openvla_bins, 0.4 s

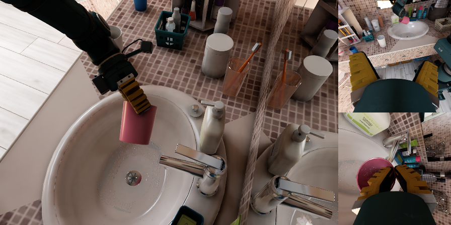R -60 -11 578, 56 83 5, 19 -7 -98, 1. L -584 -421 664, 81 58 9, -53 80 -28, 87. Camera 640, 3 -56 -83

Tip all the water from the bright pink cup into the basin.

148 97 146 169 168 139 0 128 128 128 128 128 128 254
